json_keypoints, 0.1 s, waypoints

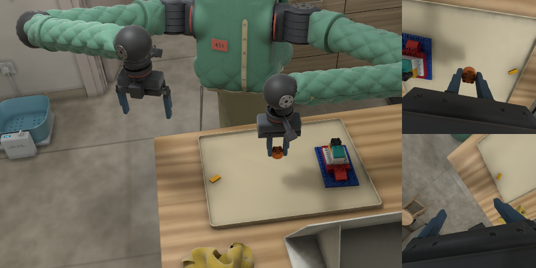R 728 -103 263, 0 0 -100, 0 100 0, 110. L 676 239 119, 1 0 -100, 24 -97 1, 31. Camera 1605 334 1067, -69 -23 -68, -25 97 -8
{"right": {"points": [728.4, -103.1, 383.2, 728.2, -168.3, 263.3, 728.2, -38.3, 263.1]}, "left": {"points": [675.5, 239.4, 239.3, 682.3, 214.3, 119.4, 670.2, 263.6, 119.2]}}

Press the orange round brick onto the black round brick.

{"right": {"points": [728.5, -102.4, 383.1, 728.4, -167.5, 263.2, 728.4, -37.5, 263.1]}, "left": {"points": [610.9, 332.3, 238.4, 616.8, 308.5, 118.5, 606.1, 355.6, 118.4]}}
